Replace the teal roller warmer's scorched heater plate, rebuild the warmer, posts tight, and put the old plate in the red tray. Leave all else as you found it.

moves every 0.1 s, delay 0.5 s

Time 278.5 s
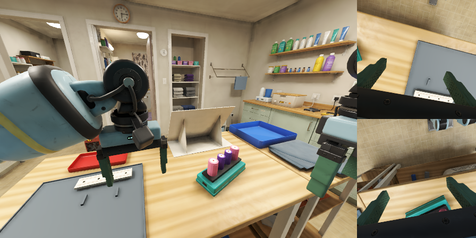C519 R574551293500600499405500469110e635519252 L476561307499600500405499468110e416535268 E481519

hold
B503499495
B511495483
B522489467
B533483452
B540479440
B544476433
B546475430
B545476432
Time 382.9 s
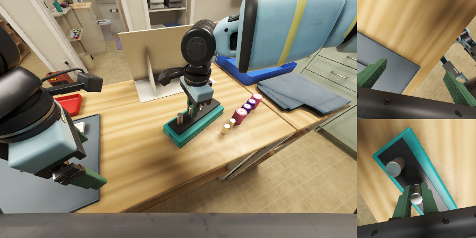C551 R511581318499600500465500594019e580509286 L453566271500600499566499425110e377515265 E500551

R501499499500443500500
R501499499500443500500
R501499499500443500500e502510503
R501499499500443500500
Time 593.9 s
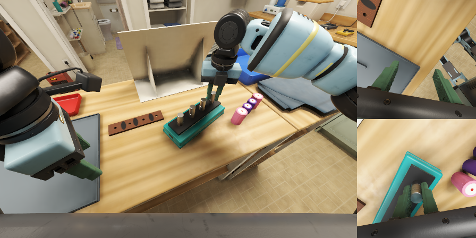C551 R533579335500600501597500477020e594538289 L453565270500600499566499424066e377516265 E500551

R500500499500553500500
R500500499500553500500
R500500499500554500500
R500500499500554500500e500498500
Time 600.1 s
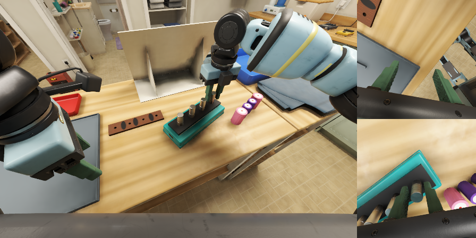C551 R532579335500600501592500540029e594539290 L453565270500600499566499424066e377515265 E500551

hold
R499500500500508500500e501497499
R499500500500528500492
R499500499500546500500
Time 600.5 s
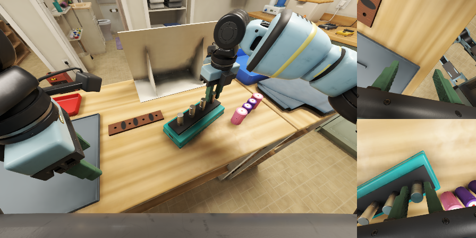C551 R532579335500600501591500542020e594539290 L453565270500600499566499424066e377515265 E500551

R500500499500553500500e500498500
R500500500500553500500
R500500500500553500500
R499500500500554500500e501497499
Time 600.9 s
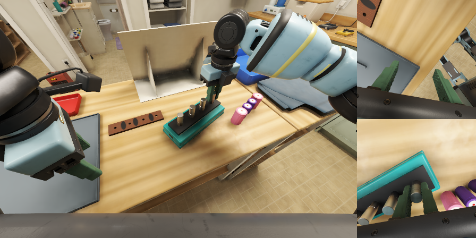C551 R532579335500600501594500533019e594538290 L453565270500600499566499424066e377515266 E500551

R500500500500554500500
R500500500500553500500
R500500500500553500500
R500500500500554500500e500498500
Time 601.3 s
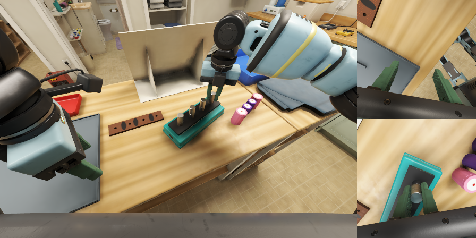C551 R533580335500600501595500468019e594538290 L453566271500600499566499424066e377516266 E500551

R499500500500554500500
R499500500500554500500e499495500
R499500500500553500500
R499499499500553500500
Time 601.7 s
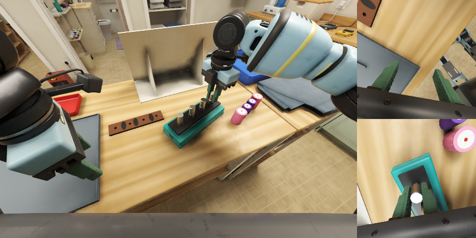C551 R533580335501600500543500410019e594537290 L453566270500600499566499424066e377516266 E500551

R499499499500554500500
R499499499500554500500e501497499
R500499499500553500500
R500499499500553500500
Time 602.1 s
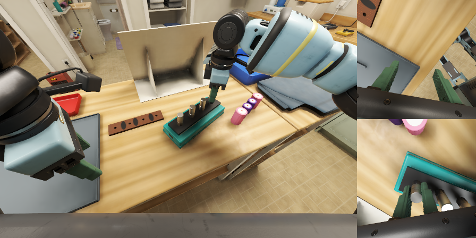C551 R533580334501600500457500410019e593536289 L453566271500600499566499424066e377515266 E500551

R500499499500553500500e500498500
R499499499500554500500
R499500499500554500500e501496499
R499500500500555500500
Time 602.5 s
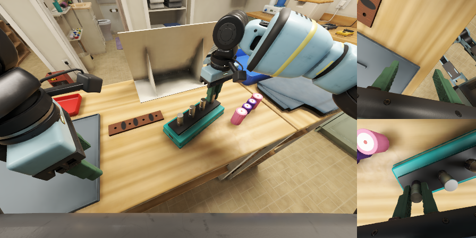C551 R532580334500600499405500468019e594536289 L453566271500600499566499424066e377516265 E500551

R500500500500555499500
R500500500500555500500e500498500
R501500500500555499500
R501500500499547499500
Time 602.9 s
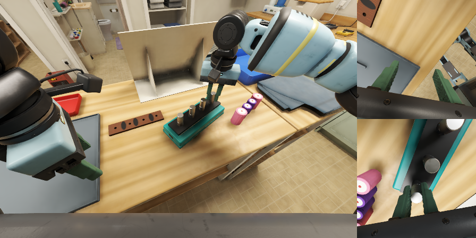C551 R532580334499600499410500543020e594535289 L453566270500600499565499424066e377516266 E500551

R501500500500526500500
R500500499500509500500
hold
hold
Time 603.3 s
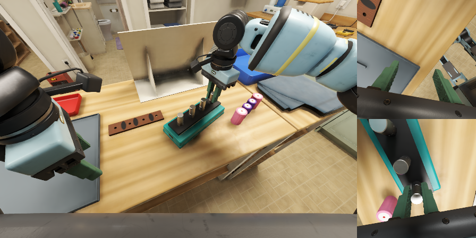C551 R531579334499600500458500591020e594534289 L453565270500600499566499424066e377515265 E500551

R500500499499501500515
R500500499499501500514
R500500500500500500500
hold
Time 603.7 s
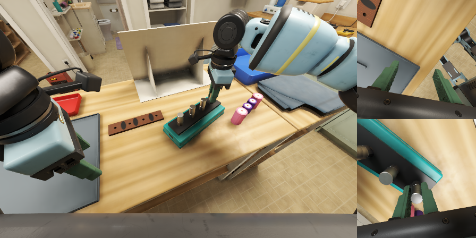C551 R532579335499600500499500600019e594534289 L453565270500600499566499424066e377515265 E500551

R500497500
R500488500e500490499
R501479500500497500511
R501473500500490500500
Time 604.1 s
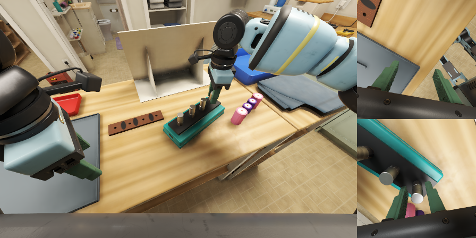C551 R532579335499600500500500600034e594534289 L453565270500600499566499424066e377515265 E500551

R502474500500481500522
R505481499500470500500
R508491497500462500500
R511497495500459500500e510501496
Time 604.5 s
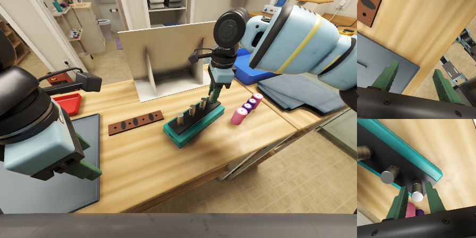C551 R532577335499600500500500600033e594532289 L453565270500600499565499424066e377515265 E500551

R513499493500458500500e512500495
R515500493500458500500e514501494
R515500493500458500500
R515500493500458500500
